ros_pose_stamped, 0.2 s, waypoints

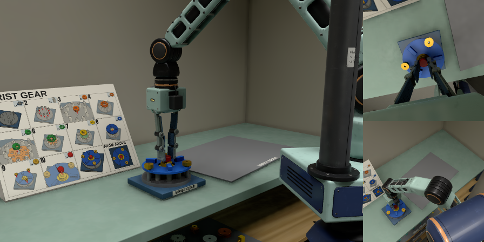R 309 410 98, 0 0 -100, 58 -82 0, 24. Base. Camera -691 492 386, 97 -12 -19, -12 -99 0
pose: {position: {x: 0.3094, y: 0.4103, z: 0.0985}, orientation: {x: -0.953, y: -0.302, z: 0.000, w: 0.002}}
gripper: {position: 0.0244}
base: {forward: 0.0000, left: 0.0000, turn_left: 0.000}

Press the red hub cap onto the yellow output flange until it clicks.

pose: {position: {x: 0.3094, y: 0.4103, z: 0.0955}, orientation: {x: -0.953, y: -0.302, z: 0.000, w: 0.002}}
gripper: {position: 0.0149}
base: {forward: -0.0002, left: 0.0000, turn_left: 0.000}
